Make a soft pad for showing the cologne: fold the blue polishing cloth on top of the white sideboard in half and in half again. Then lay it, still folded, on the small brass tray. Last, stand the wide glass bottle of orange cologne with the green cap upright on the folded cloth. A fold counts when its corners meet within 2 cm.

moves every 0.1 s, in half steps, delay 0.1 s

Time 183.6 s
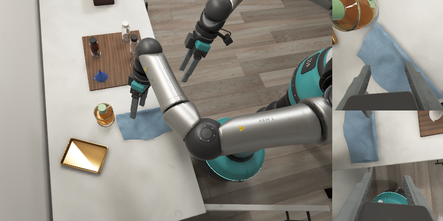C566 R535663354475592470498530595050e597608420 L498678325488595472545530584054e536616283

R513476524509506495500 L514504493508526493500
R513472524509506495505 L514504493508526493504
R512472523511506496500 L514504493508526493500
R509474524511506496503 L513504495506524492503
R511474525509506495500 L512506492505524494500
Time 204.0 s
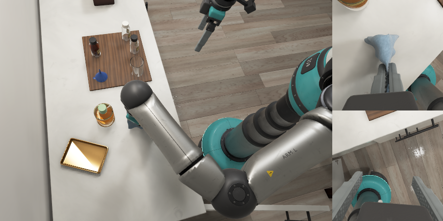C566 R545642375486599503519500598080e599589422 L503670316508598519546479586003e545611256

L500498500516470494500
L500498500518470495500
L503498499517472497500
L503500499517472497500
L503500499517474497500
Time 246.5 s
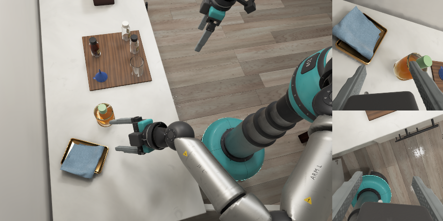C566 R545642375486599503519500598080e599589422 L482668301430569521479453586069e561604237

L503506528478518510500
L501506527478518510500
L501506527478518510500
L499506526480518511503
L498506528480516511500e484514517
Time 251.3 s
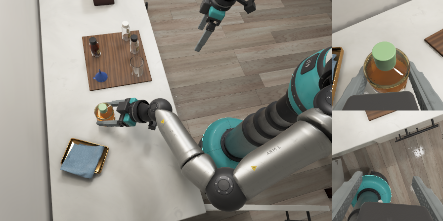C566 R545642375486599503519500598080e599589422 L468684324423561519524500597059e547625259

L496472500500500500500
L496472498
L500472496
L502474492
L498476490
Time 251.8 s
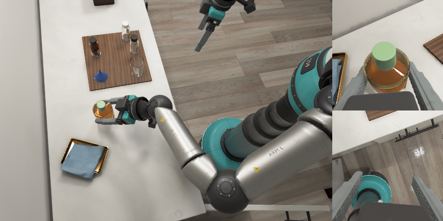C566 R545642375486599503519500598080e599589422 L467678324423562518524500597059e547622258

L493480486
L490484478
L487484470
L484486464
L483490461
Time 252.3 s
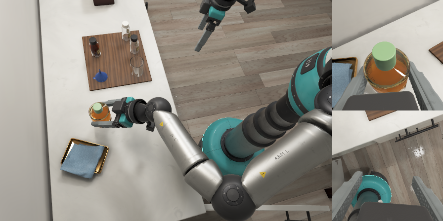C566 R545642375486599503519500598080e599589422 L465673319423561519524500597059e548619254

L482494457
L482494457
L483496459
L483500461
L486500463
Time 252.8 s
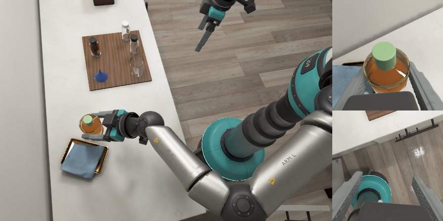C566 R545642375486599503519500598080e599589422 L460672308423561519524500597059e551615250

L488498459
L489496462
L489498466
L490498469
L490498473
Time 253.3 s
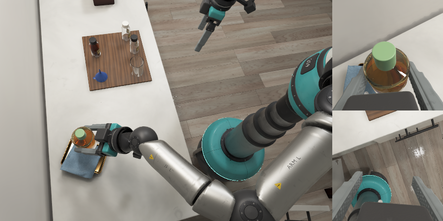C566 R545642375486599503519500598080e599589422 L457672297423561519524500597059e553613247

L492500479
L493504481
L494510484
L494514489
L498510495
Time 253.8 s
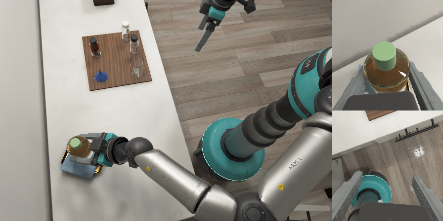C566 R545642375486599503519500598080e599589422 L454673292423561519524500597059e553613246

hold
hold
hold
hold
L500500500
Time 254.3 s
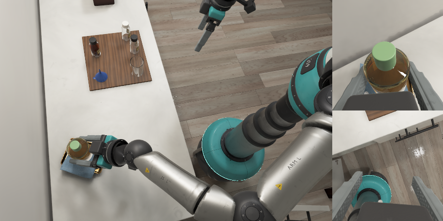C566 R545642375486599503519500598080e599589422 L454674291423561519524500597059e553613246

L500504500
L500506500
L500504500
L499504502
L499506502
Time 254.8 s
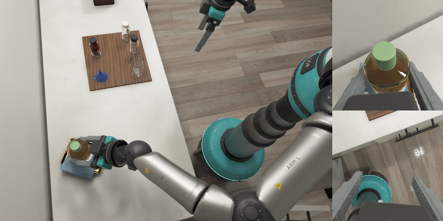C566 R545642375486599503519500598080e599589422 L454676291423561518524500597059e553614246

L500504500
L501502498
L501504498
L501504498
L501504498e497494503
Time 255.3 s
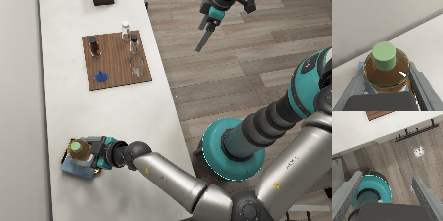C566 R545642375486599503519500598080e599589422 L454677291423561519524500597059e553614247

L501504498
L500504500
L502508501
L502506501
L502504501
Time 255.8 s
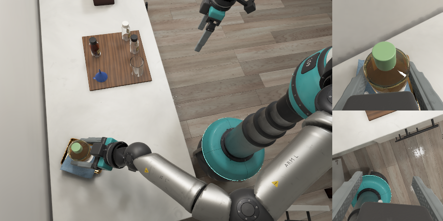C566 R545642375486599503519500598080e599589422 L454679290423561518524500597059e552614248

L499504502
L499506502
L499506502
L500504500
L500504500
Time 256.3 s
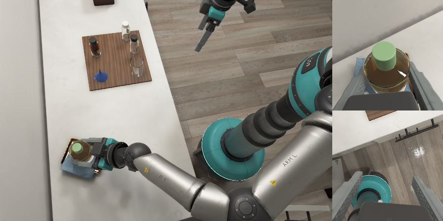C566 R545642375486599503519500598080e599589422 L454681291423561519524500597059e552615248

L500504500
L500504500
L501506498
L501506498
L501506498
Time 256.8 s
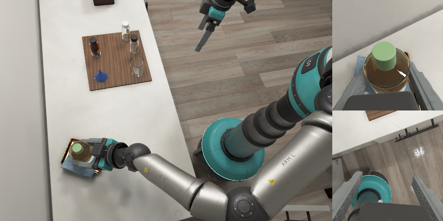C566 R545642375486599503519500598080e599589422 L454682291423561519524500597059e552616249

L500498500
hold
L500500500
hold
hold
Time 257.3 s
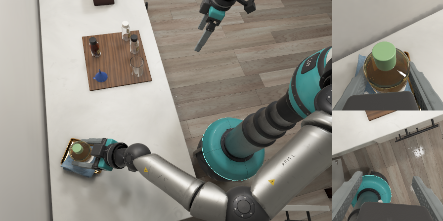C566 R545642375486599503519500598080e599589422 L454682291423561519524500597059e552616249

hold
L501500498
hold
hold
hold
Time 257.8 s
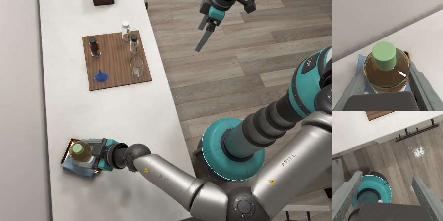C566 R545642375486599503519500598080e599589422 L454682291423561519524500597059e552616249

hold
hold
hold
hold
L500502500
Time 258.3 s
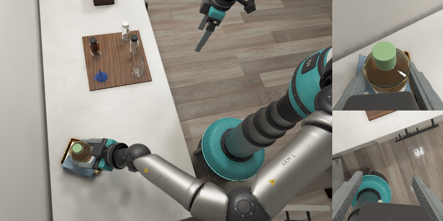C566 R545642375486599503519500598080e599589422 L454682291423561519524500597059e552616249

L500502500500500500521
hold
hold
hold
hold
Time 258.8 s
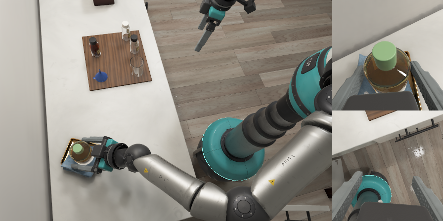C566 R545642375486599503519500598080e599589422 L454683291423561519524500597078e552616249

hold
hold
hold
L507494499
L517486497
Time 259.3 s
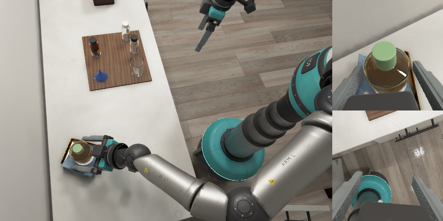C566 R545642375486599503519500598080e599589422 L454683291423561519524500597080e552616249

L526478492
L530474492
L533472491
L535472490
L538472489
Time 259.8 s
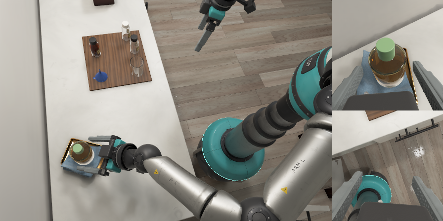C566 R545642375486599503519500598080e599589422 L461677289423561518524500597080e556611243

L538472489
L539472491
L539472491
L534474493
L529474494
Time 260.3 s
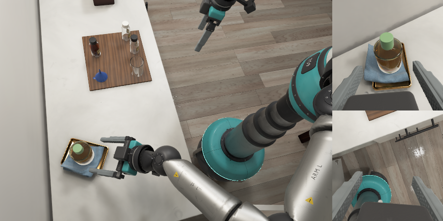C566 R545642375486599503519500598080e599589422 L471669286423561519524500597080e563601236

L524478496
L520482496
hold
hold
L500500500
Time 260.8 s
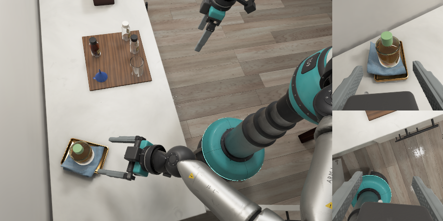C566 R545642375486599503519500598080e599589422 L477663285423561519524500597080e567596233

hold
hold
hold
hold
hold
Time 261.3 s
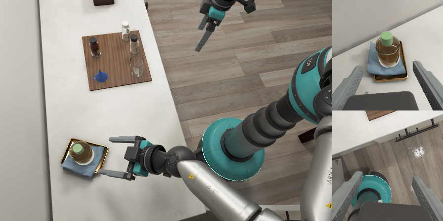C566 R545642375486599503519500598080e599589422 L477663285423561519524500597080e567596233

hold
hold
hold
hold
hold
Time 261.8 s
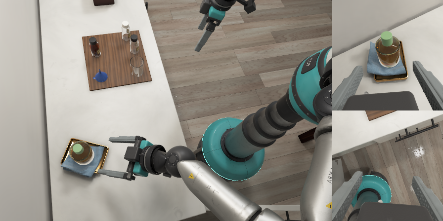C566 R545642375486599503519500598080e599589422 L477663285423561519524500597080e567596233

done
